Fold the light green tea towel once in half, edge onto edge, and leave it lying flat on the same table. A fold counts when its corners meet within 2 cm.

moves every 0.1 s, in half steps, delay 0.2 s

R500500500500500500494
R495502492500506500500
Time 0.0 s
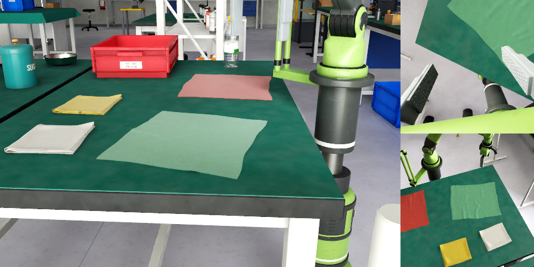C519 R529520448500600500434500575104

R486506478500514500484
R478520467500522500500
R474534460500528500484
R473548458500534500500
R475556462500536500488
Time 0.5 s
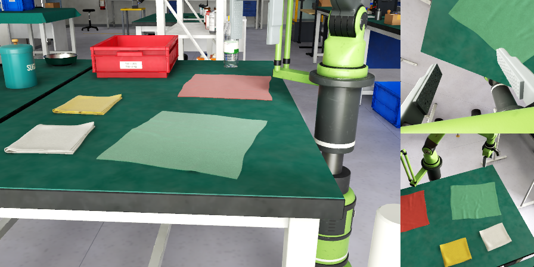C519 R526522443500600500444500583086

R478560467500536500500
R481564472498536501487
R484566475498536501500
R486568478498534501487
R487568480500534500500
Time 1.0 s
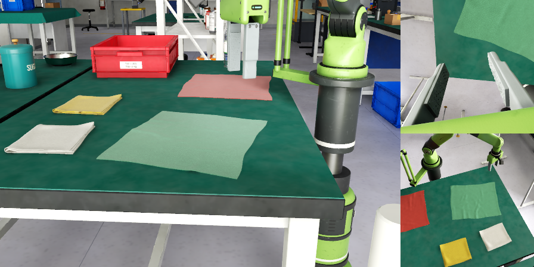C519 R520538434500600500473500596058

R488570482500536500487
R492570484500536500500
R491570487498536501487
R492570488498536501500
R493570490500536500493
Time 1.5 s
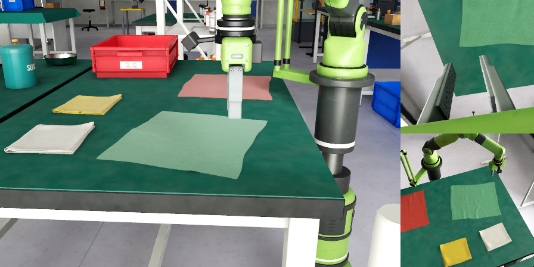C519 R517556429500600501505499600036

R495570492500530500500
R497572495500522500500
R498564497498512501500
R499550498
R500530500
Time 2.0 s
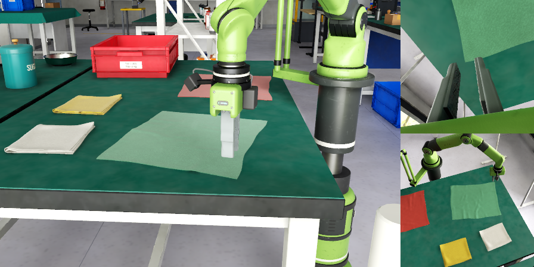C519 R516575427500600500531499595024

R500512500500500500500
R500502500
hold
hold
R500502500
R502510499
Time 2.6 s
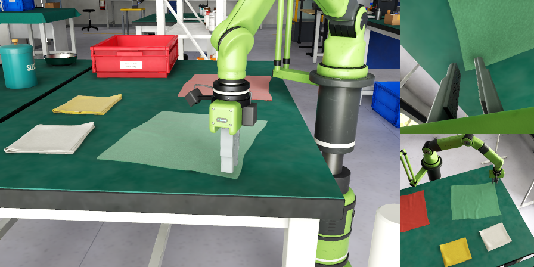C519 R516580427500600500532500595024

R503518501
R503520501
R500516500
R500510500
R500506500
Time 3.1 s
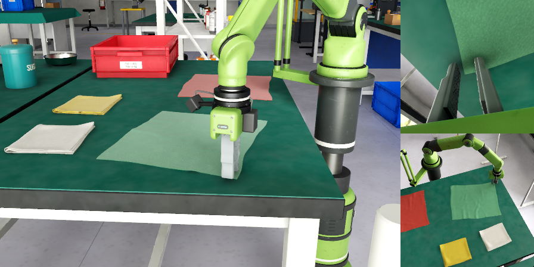C519 R516584427500600500532500595024

R500508500
R500508500500500500492
hold
R500508500500500500486
hold
hold
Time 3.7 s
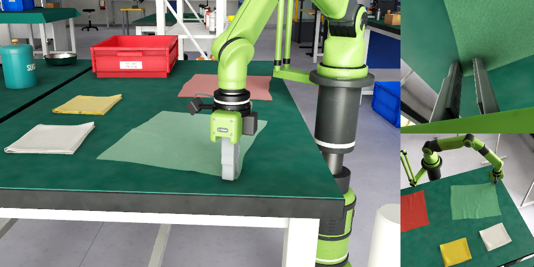C519 R516585427500600500532500595016

R500506500500500500495
hold
R500506500
hold
hold
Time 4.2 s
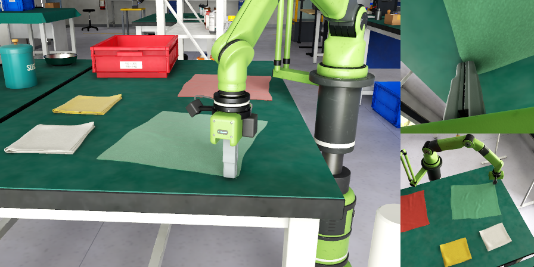C519 R516585427500600500532500595000

R500492500
R500482500
R499476498
R500478500
R500486500
R500494500
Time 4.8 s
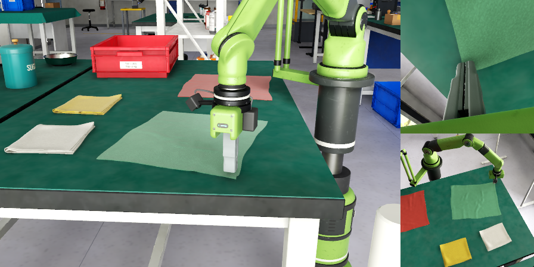C519 R516582427500600500532500595000

hold
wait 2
R499502503500500500531
R499502506
R497502507
R497502507
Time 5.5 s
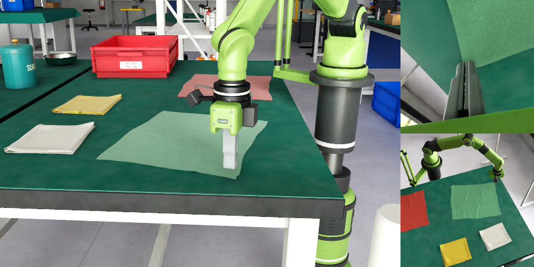C519 R516581427500600500532500595000

hold
hold
hold
R498504501498500501500
R498512501
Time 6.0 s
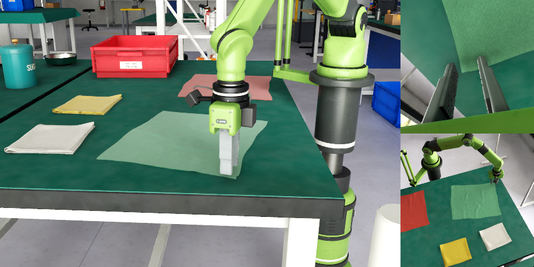C519 R516581429500600500532500595031

R501514502
R501514502
R500512500
R500510500
R500510500
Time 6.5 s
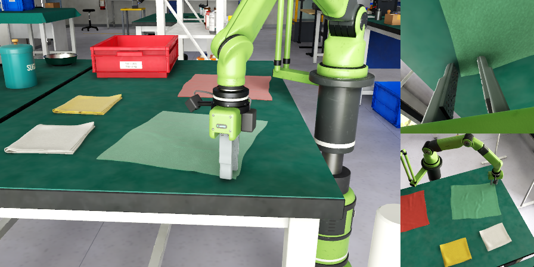C519 R516584429500600500532500595031

R500508500
R500508500500498500493
hold
R500508500498500501485
hold
R498504497498500501492
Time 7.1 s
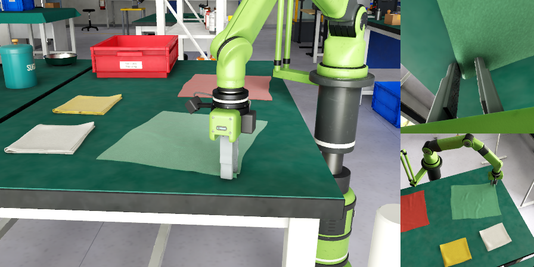C519 R516584429500600500531500595022

hold
R499504498500500500495
R500506500
hold
hold
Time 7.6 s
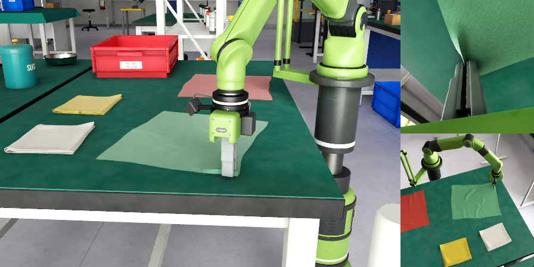C519 R515585429500600500531500595002

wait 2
R501478504499500498500
R502452511
R502430525501502497500
R505422544
R508422564499500496500
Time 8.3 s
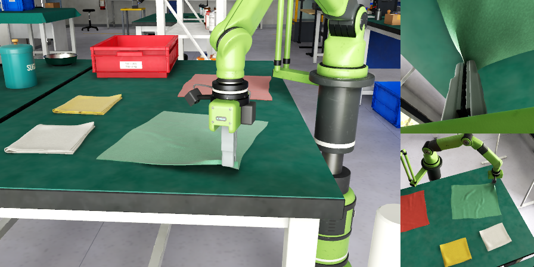C519 R516577431501600499532500595002

R511430579499500496500
R515442593501502494500
R517454599
R522464603502500496500
R529474606502500496500
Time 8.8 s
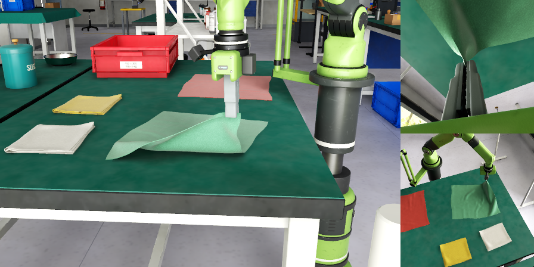C519 R519560452504600499533500594002

R533488605502500496500
R539498604502502496500
R545510602502502496500
R547520598502500496500
R551532593502500496500
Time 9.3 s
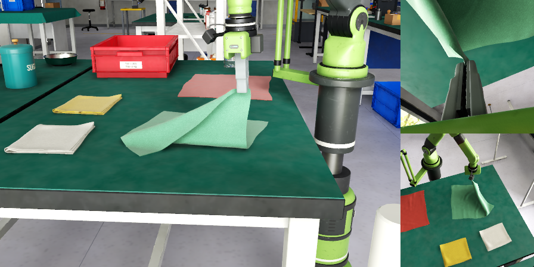C519 R527557477507600499533499594002

R553544588502502496500
R551558579502502496500
R545570569499500496500
R533572550501500497500
R521568532
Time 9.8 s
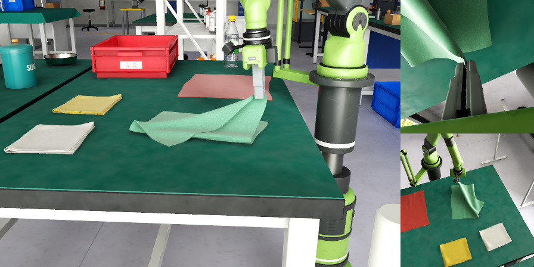C519 R541570501510599499534497594002

R512554514
R504536507
R501518502
hold
hold
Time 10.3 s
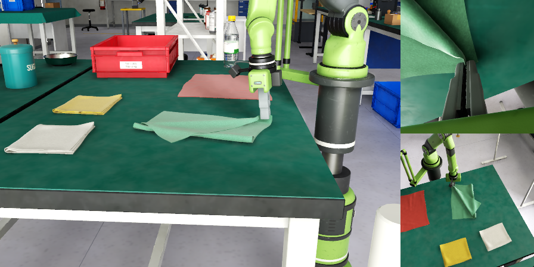C519 R544582505511599500534496594002

R500500500
hold
R500500500500500500515
hold
hold
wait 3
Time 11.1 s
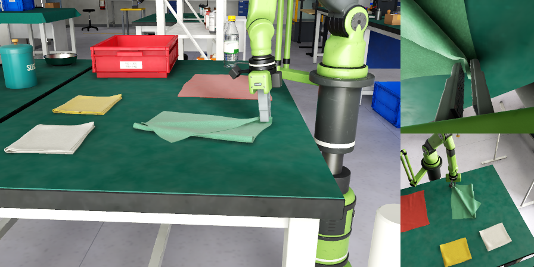C519 R544582505511599500534496594017

R500496500500500500511
R500492500
R496480498500496500500
R490466495498488501500
R475454488499478503500
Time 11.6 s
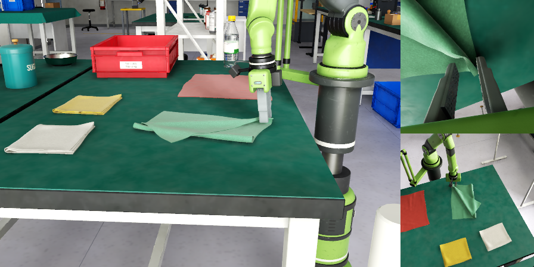C519 R544581505511599500534496594028

R454452477499468503500
R436458468498464504500
R425466463498462504500
R420476459498462504500
R418486458498462504500
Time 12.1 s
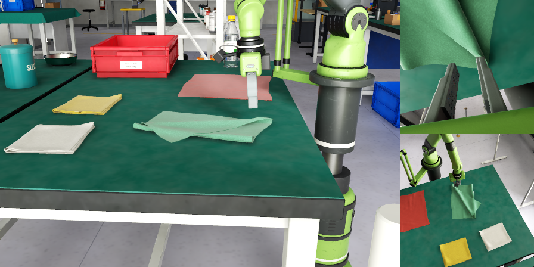C519 R531569499507600501506499600028

R418494458498462504500
R418500458498462504500
R419504457498462504500
R418508458496462505500
R418516458496462505500
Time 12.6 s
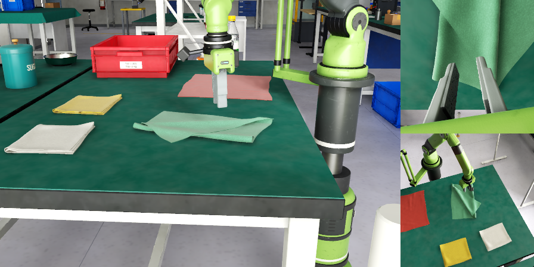C519 R510568488504600501472500596028

R420524459497464507500
R427534462499468506500
R438542467499476503500
R453546476498486501500
R472544487
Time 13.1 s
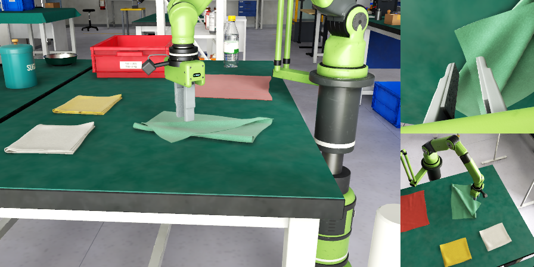C519 R491573478501600501446500584028

R487532494
R496516498
hold
hold
hold
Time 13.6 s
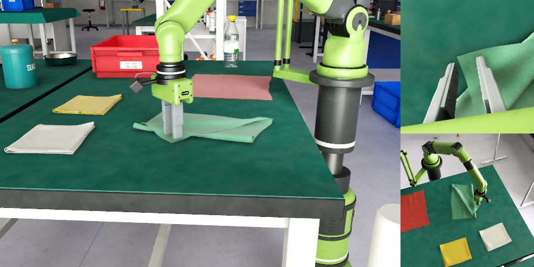C519 R486582476501600500443500582028

R500500500
R497506499501494502500
R496512498499490503500
R499514498498492501500
R500512500500496500500
R500510500
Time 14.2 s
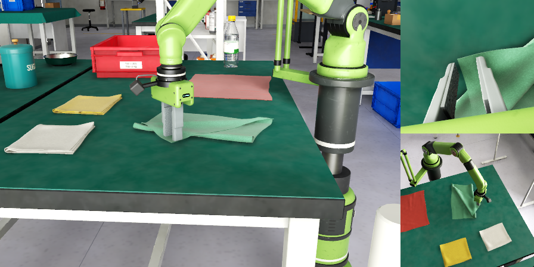C519 R486583475499600500439500580028

R499508498
R500508500
R500508500500500500493
hold
R499506498499500498486
R501506497
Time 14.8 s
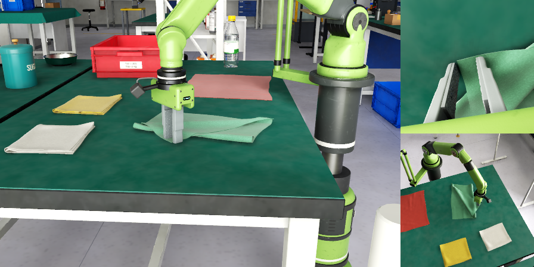C519 R486584475499600500439499579028

R502504499500500500493
R502506499
R500506500
R500506500500500500495
hold
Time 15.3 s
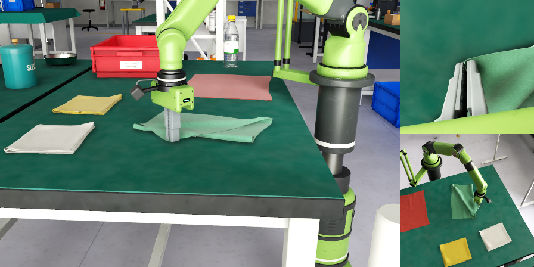C519 R486585475499600500439499579004

hold
hold
hold
R499486503499508498500
R499472510499516498500
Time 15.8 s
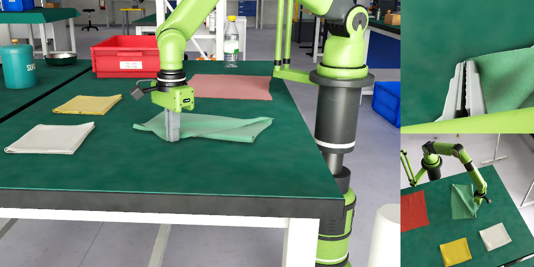C519 R486585475499600500439499579002

R496456519500524500500
R495448529500530500500
R493444540500532500500
R493446552500534500500
R492454565500536500500
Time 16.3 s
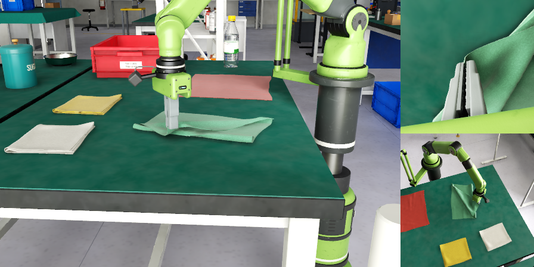C519 R485576480499600500455500589002

R489462571500536500500
R491472578501538497500
R490482580501536497500
R489494581502536499500
R489504581500536500500
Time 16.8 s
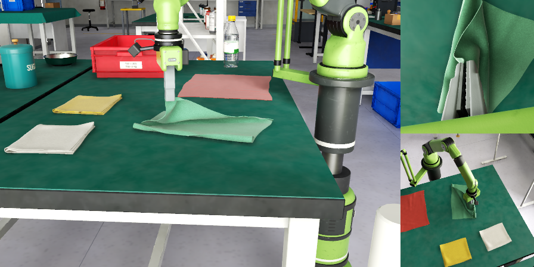C519 R483565498500600499486501599002

R489516579500536500500
R489528574500536500500
R491538566502536499500
R491544556502534499500
R494550545501524502500
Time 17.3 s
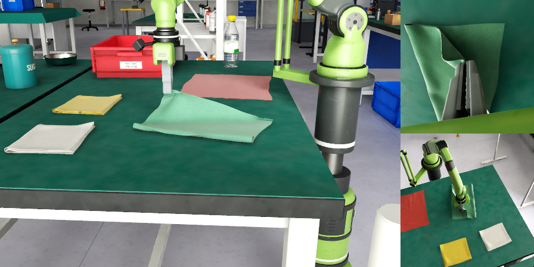C519 R480568517500600499515501599002

R496550534501514502500
R497542521500508500500
R498532511
R499518506
hold
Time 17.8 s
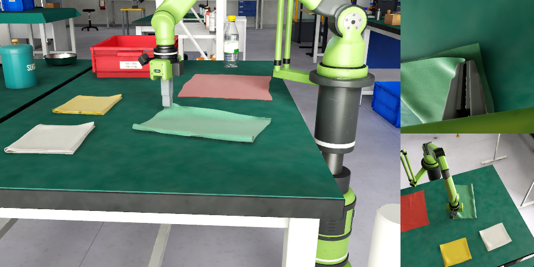C519 R479580527501600499534500594002

hold
hold
R500500500
R500500500500500500515
hold
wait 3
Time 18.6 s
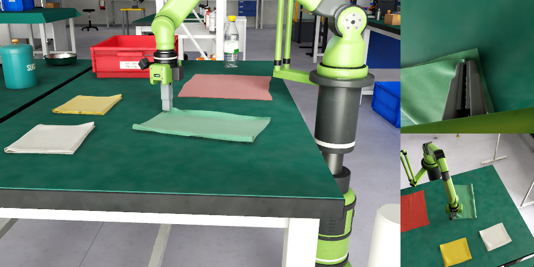C519 R479582528501600499534500594003

hold
R500496500500500500511
R500492500
R502476499500500500511
R506456498
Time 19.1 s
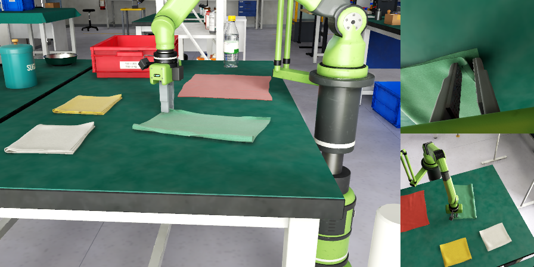C519 R479582528501600499534500594024

R519434492500500500512
R535416484
R553412475500500500517
R566416469
R575426465502498499518
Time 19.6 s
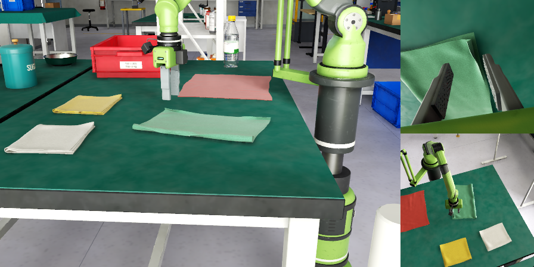C519 R482569526500600499534501594047

R584434464
R591442460500500500517
R592450459
R596458456499500498517
R599462454
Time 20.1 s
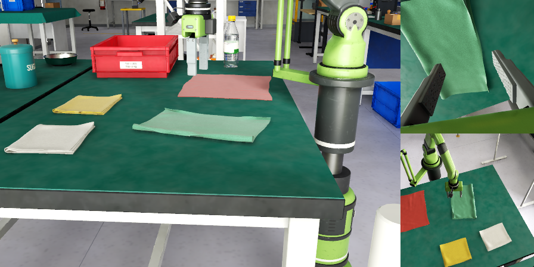C519 R505548516499600500534500594084

R597470455501500497513
R594478458
R581486464
R564494470
R540498481
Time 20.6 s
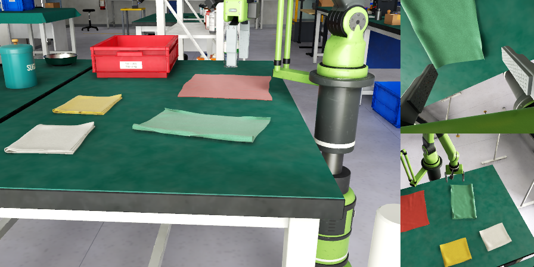C519 R527541506500600500534500594104

R519500492
hold
hold
hold
R477508508500500500491
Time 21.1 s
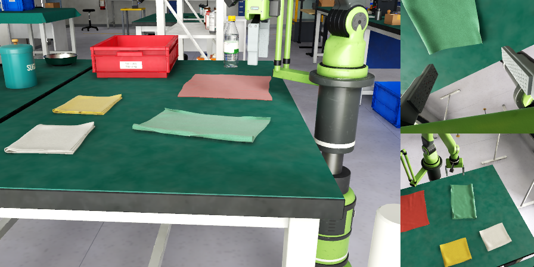C519 R537540502500600500534500594104

R451516520500500500475
R428526533
R414532540500500500461
R406536542
R404540544501500502469
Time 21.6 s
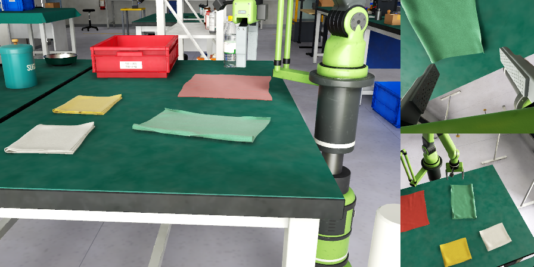C519 R528543506500600500534500594092

R407542544
R404546544499500503480
R408550541
R412554541501502502484
R415562539
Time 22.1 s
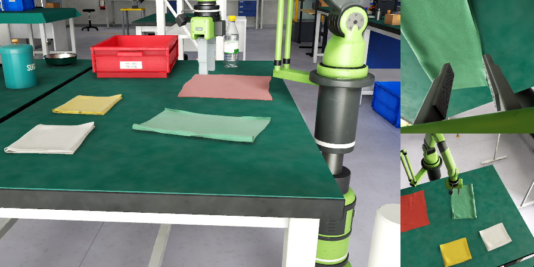C519 R501555518500600499534500594034

R422568534
R437574527
R454572521
R472560511
R484544505
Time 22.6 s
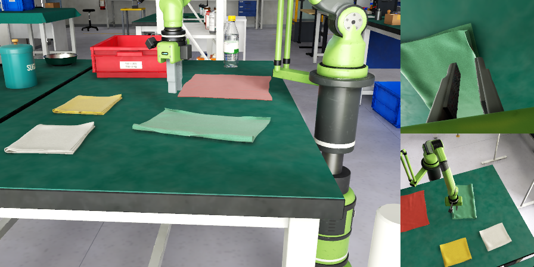C519 R483570527501600500535500594024

R494524502
hold
hold
hold
R502510499500498500500
